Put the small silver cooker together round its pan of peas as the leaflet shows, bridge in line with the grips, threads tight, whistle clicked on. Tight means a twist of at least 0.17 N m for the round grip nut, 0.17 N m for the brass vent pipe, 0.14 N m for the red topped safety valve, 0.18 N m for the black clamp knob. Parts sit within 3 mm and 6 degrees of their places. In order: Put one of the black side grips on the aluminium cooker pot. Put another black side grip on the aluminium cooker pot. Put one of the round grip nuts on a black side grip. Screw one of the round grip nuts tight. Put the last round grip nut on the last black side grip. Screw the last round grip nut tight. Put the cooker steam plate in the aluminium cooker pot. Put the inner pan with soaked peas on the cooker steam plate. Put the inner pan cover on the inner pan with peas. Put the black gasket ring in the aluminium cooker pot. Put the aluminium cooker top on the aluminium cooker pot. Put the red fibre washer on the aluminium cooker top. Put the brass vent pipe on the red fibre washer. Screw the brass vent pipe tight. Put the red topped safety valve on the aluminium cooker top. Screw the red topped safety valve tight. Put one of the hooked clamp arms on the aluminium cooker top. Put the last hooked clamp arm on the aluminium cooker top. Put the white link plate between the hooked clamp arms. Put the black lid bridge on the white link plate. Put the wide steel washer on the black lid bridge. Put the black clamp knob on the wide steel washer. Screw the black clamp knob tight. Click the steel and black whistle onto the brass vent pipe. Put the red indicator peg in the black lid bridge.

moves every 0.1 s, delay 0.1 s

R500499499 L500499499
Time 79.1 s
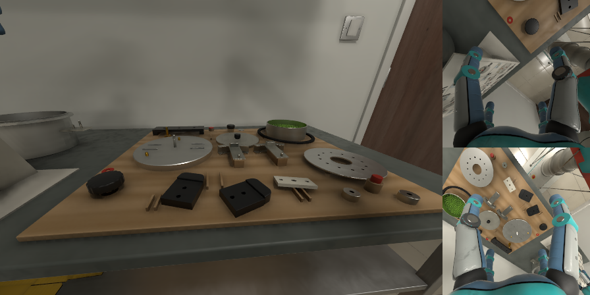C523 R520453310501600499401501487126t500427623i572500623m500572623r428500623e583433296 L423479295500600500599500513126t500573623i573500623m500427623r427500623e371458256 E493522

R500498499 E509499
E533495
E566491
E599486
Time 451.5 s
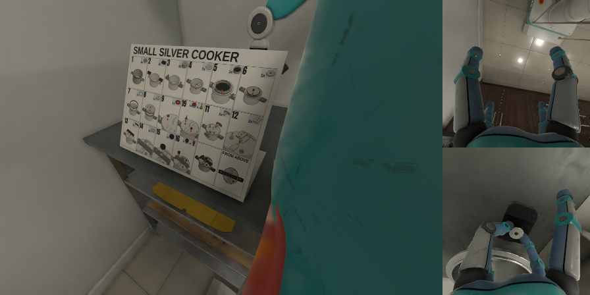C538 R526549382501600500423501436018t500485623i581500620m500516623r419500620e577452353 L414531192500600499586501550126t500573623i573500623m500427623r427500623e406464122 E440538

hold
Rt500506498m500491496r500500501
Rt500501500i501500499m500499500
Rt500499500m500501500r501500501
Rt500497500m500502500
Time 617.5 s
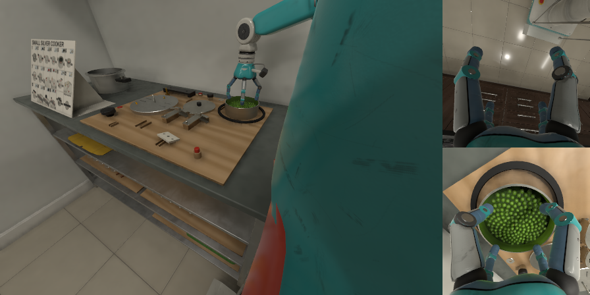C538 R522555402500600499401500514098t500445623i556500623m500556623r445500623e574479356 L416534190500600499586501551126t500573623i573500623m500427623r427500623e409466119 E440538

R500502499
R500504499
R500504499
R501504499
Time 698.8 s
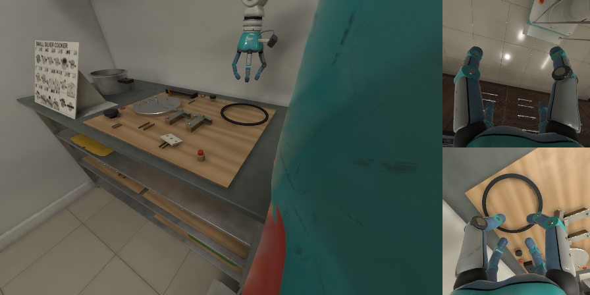C538 R520531394501600500402501518061t500462625i536500625m500537625r464500626e576460350 L409533190500600499587501550126t500573623i573500623m500427623r427500623e401465120 E440538

Rt500455477i550500474m500550474r451500475
Rt500477481i529500477m500529477r472500479
Rt500489489i514500486m500514486r485500486
hold
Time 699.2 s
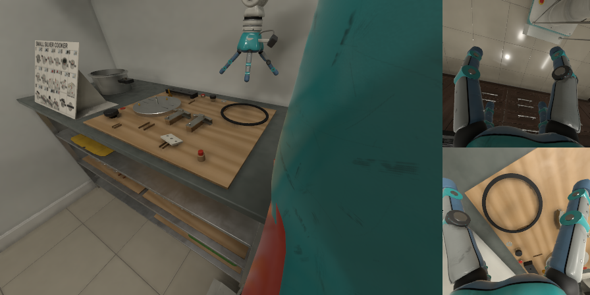C538 R520531394501600500402501518126t500400605i599500606m500599605r401500606e576460350 L409533190500600499587501550126t500573623i573500623m500427623r427500623e401465120 E440538

hold
hold
hold
hold
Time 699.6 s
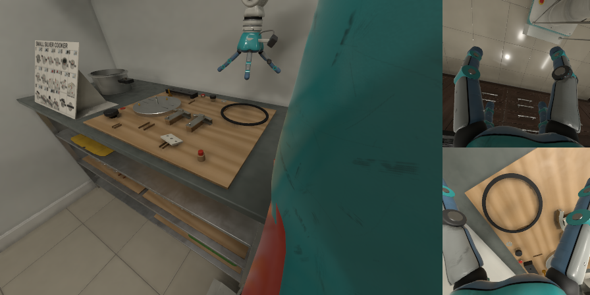C538 R520531394501600500402501518126t500396600i604500600m500603601r397500602e576460350 L409533190500600499587501550126t500573623i573500623m500427623r427500623e401465120 E440538

hold
hold
hold
R501505501t500504504i493500506m500494505r503500503
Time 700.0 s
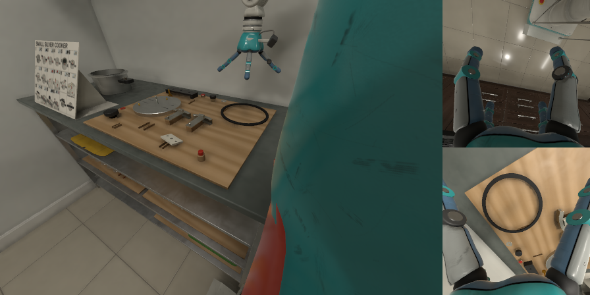C538 R520531394501600500402501518126t500396600i604500600m500603601r398500602e576460350 L409533190500600499587501550126t500573623i573500623m500427623r427500623e401465120 E440538

R502512502t500512510i488500511m500489510r509500508
R503519504501499501500t500511509i489500509m500490509r508500507
R503524507501499502500t500505503i495500503m500495503r505500503
R504528506i501500498m500501498r500500499
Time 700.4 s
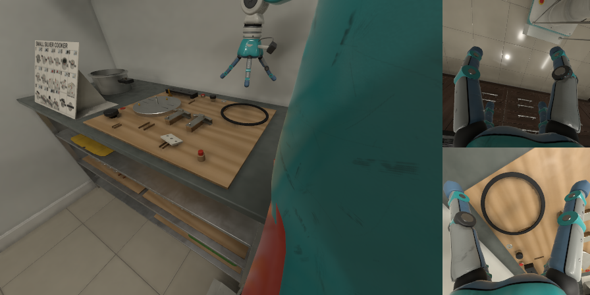C538 R520536395501600500402501518126t500410614i593500612m500593611r407500611e576464351 L409533190500600499587501550126t500573623i573500623m500427623r427500623e401465120 E440538

R503528505501500501500t500497495i503500496m500503496r498500497
R502528503501500501500t500505502i515500485m500515485r486500485
R501529502501500501500t500507505
R500528502t500505504i513500487m500513487r487500487
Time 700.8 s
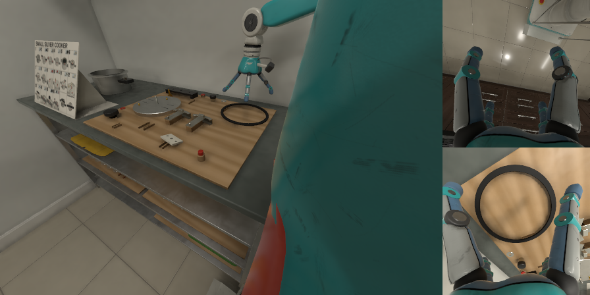C538 R521549397499600501402499517126t500409610i592500612m500592612r408500613e576474351 L409533190500600499587501550126t500573623i573500623m500427623r427500623e401465120 E440538

R499526502t500504503
R499521500t500501501i503500497m500502498r496500496
R500516499t500505502i497500503m500496504r502500502
R500507500t500503502i497500503m500497503
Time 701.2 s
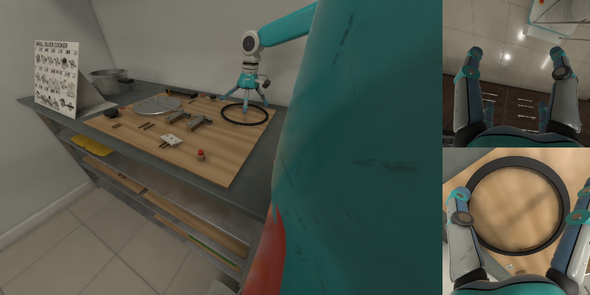C538 R521561397498600501401498517126t500414615i604500601m500604601r397500601e574483351 L409533190500600499587501550126t500573623i573500623m500427623r427500623e401465120 E440538

Ri489500509m500489509r511500509
Ri487500510m500487510r513500510
Ri487500509m500487509r513500509
Ri493500505m500493505r507500505
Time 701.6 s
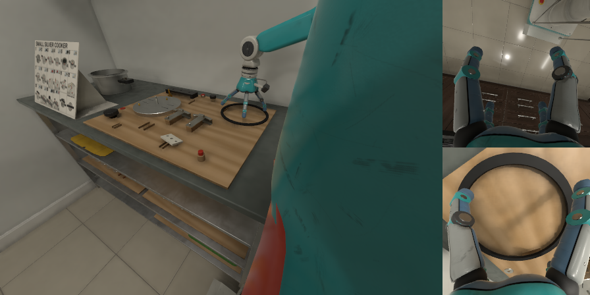C538 R521563398498600501402498517126t500417617i594500610m500594610r406500610e573485351 L409533190500600499587501550126t500573623i573500623m500427623r427500623e401465120 E440538

Rt500506503
Rt500500501i497500502m500497502r502500502
Rt500501501i495500503m500495503r505500503
Rt500505503i487500507m500486507r513500507
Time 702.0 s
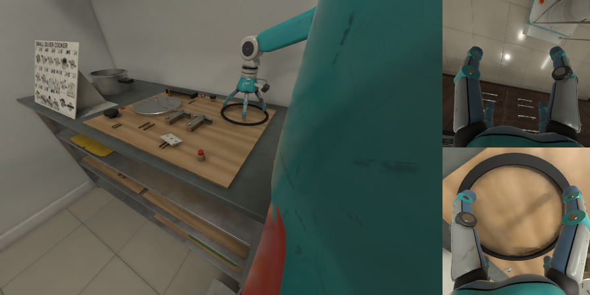C538 R521563398498600501402498517126t500420619i587500615m500586615r413500614e573485351 L409533190500600499587501550126t500573623i573500623m500427623r427500623e401465120 E440538

Rt500499499i498500502m500498502r503500502
Rt500497498m500501500
Ri504500498
hold
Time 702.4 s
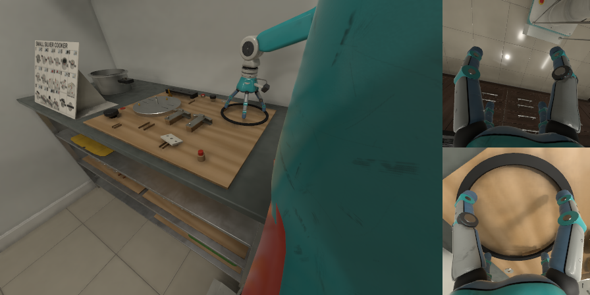C538 R521563398498600501402498517126t500419618i581500618m500581619r419500618e573485351 L409533190500600499587501550126t500573623i573500623m500427623r427500623e401465120 E440538

hold
hold
hold
hold
hold
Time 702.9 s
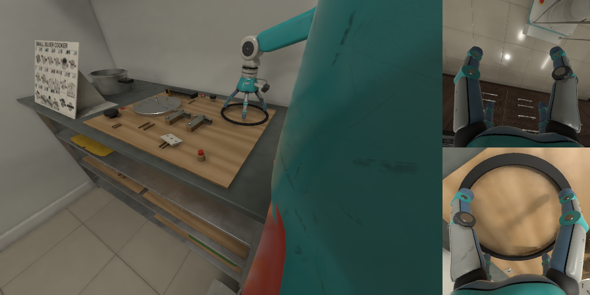C538 R521563398498600501402498517126t500417617i583500617m500582618r417500617e573485351 L409533190500600499587501550126t500573623i573500623m500427623r427500623e401465120 E440538

hold
hold
hold
hold
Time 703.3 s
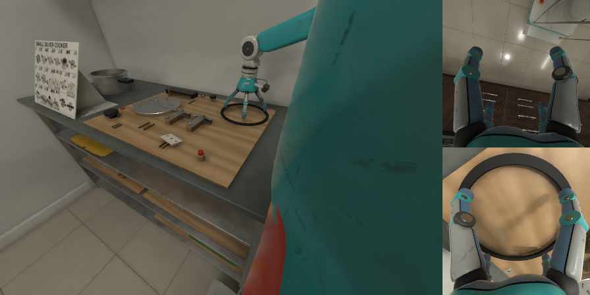C538 R521563398498600501402498517126t500417617i583500617m500582618r417500617e573485351 L409533190500600499587501550126t500573623i573500623m500427623r427500623e401465120 E440538

hold
hold
hold
hold
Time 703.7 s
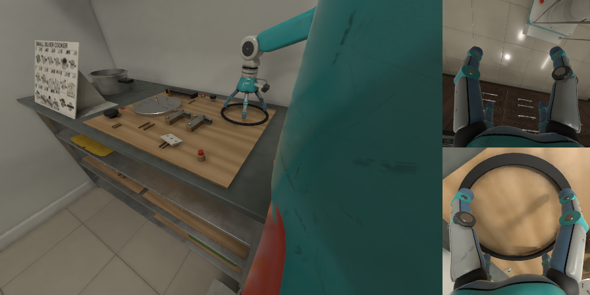C538 R521563398498600501402498517126t500417617i583500617m500582618r417500617e573485351 L409533190500600499587501550126t500573623i573500623m500427623r427500623e401465120 E440538

hold
hold
R501499500500498500500
R502500501500496500500
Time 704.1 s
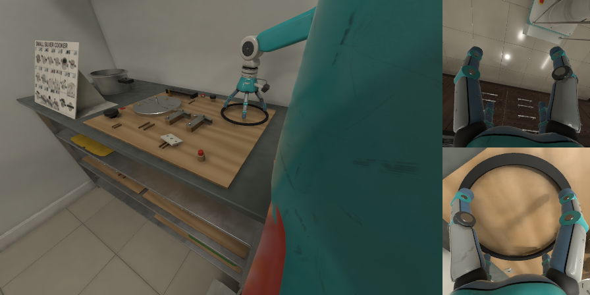C538 R521563398498600501401498517126t500417617i583500617m500582618r417500617e573485351 L409533190500600499587501550126t500573623i573500623m500427623r427500623e401465120 E440538

R502502501500495500500
R502503501500493500500
R502503501500493500500
R502503500500495500500
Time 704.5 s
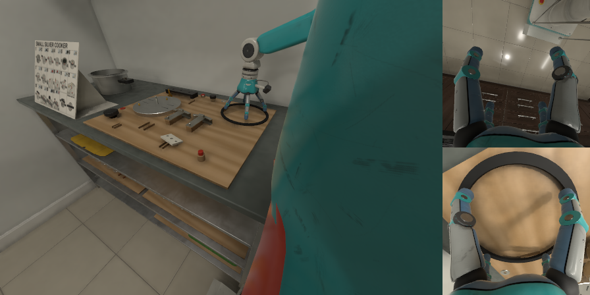C538 R522565398498600501400498508126t500417617i583500617m500582618r417500617e573485351 L409533190500600499587501550126t500573623i573500623m500427623r427500623e401465120 E440538

R501504500
R501504500
R500503500
R500501500
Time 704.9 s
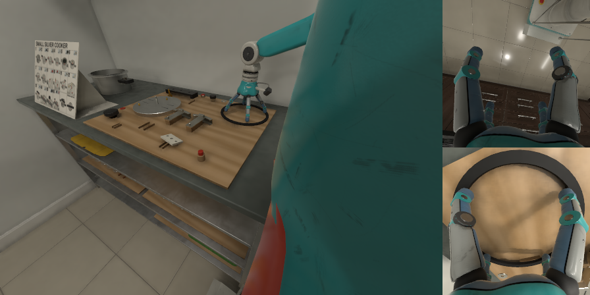C538 R522567398498600501400498505126t500417617i583500617m500582618r417500617e573487351 L409533190500600499587501550126t500573623i573500623m500427623r427500623e401465120 E440538

R500500500
hold
hold
hold
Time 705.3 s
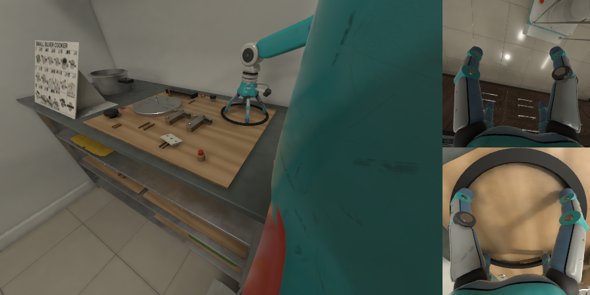C538 R522568398498600501400498505126t500417617i583500617m500582618r417500617e572488351 L409533190500600499587501550126t500573623i573500623m500427623r427500623e401465120 E440538

hold
R499499499
R499500499
hold
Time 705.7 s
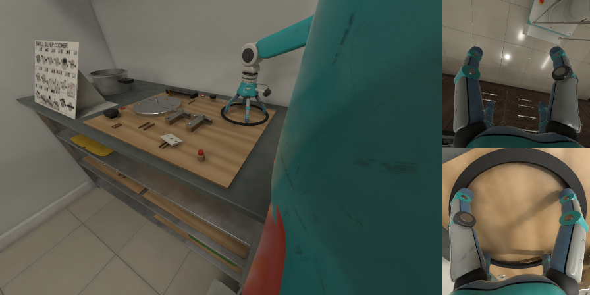C538 R521568398498600501400498505126t500417617i583500617m500582618r417500617e572488351 L409533190500600499587501550126t500573623i573500623m500427623r427500623e401465120 E440538

hold
R500499500
R500500500
hold
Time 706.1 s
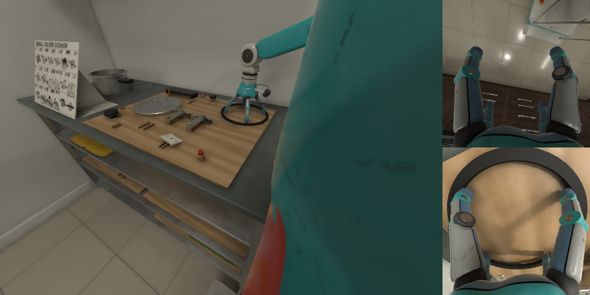C538 R521568398498600501400498505126t500417617i583500617m500582618r417500617e572488351 L409533190500600499587501550126t500573623i573500623m500427623r427500623e401465120 E440538

R500500500
hold
R501500499
hold
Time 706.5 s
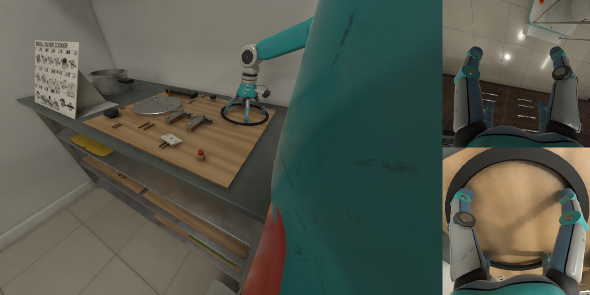C538 R521569398498600501400498505126t500417617i583500617m500582618r417500617e572489351 L409533190500600499587501550126t500573623i573500623m500427623r427500623e401465120 E440538

hold
hold
Rt500494496i505500496m500506496r495500496
Rt500495496
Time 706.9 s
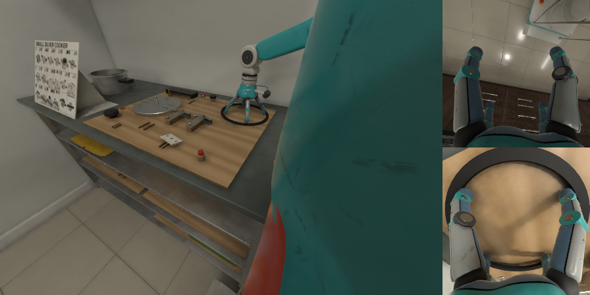C538 R521569398498600501400498505126t500417617i583500617m500583618r417500617e572489351 L409533190500600499587501550126t500573623i573500623m500427623r427500623e401465120 E440538

Rm500505496
hold
hold
Rt500498499i502500499m500502498r498500499
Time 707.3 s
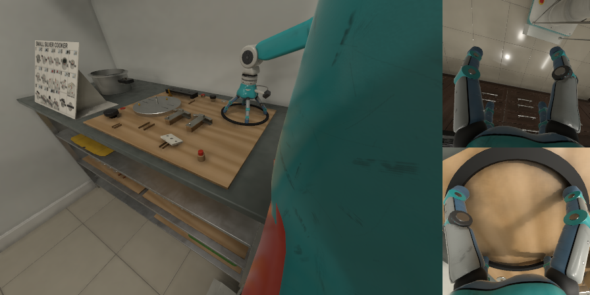C538 R521569398498600501400498505126t500413614i587500614m500587614r413500614e572489351 L409533190500600499587501550126t500573623i573500623m500427623r427500623e401465120 E440538

hold
hold
Ri503500498m500503498r497500498
hold
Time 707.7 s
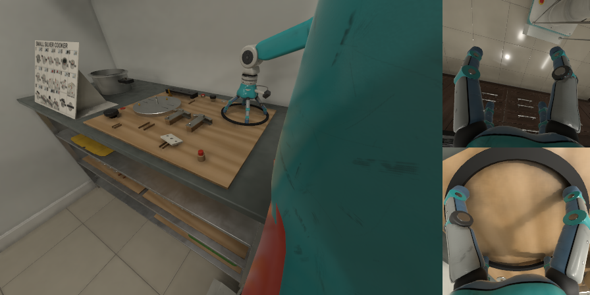C538 R521569398498600501400498505126t500413614i587500614m500587614r413500614e572489351 L409533190500600499587501550126t500573623i573500623m500427623r427500623e401465120 E440538

Rt500497498
Ri503500497r496500497
Ri504500497m500504498
hold
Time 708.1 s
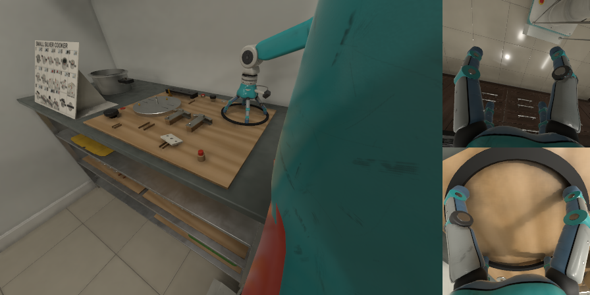C538 R521569398498600501400498505126t500413614i587500614m500587614r413500614e572489351 L409533190500600499587501550126t500573623i573500623m500427623r427500623e401465120 E440538

Rm500504497
Rt500496497r495500497
Ri505500497m500505496
Rr495500496
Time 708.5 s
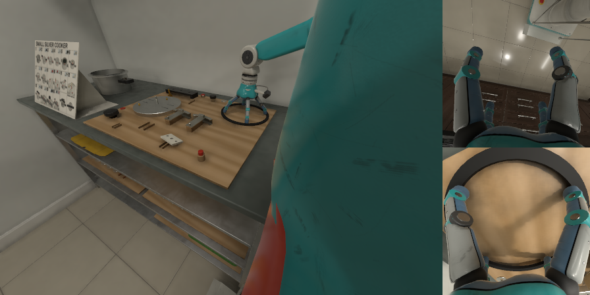C538 R521569398498600501400498505126t500413614i587500614m500587614r413500614e572489351 L409533190500600499587501550126t500573623i573500623m500427623r427500623e401465120 E440538

hold
hold
Ri506500496m500506496r494500496
Rt500495497
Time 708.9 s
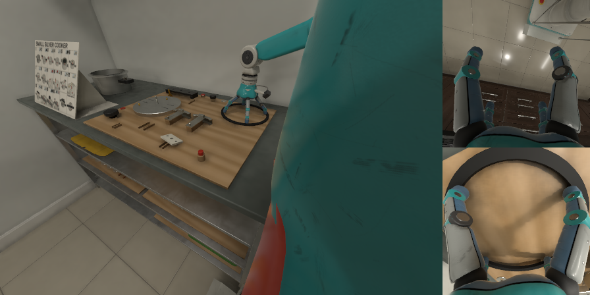C538 R521569398498600501400498505126t500413614i587500614m500587614r413500614e572489351 L409533190500600499587501550126t500573623i573500623m500427623r427500623e401465120 E440538

hold
Ri506500495r493500496
Rt500495496i507500495m500507496
Rr493500495
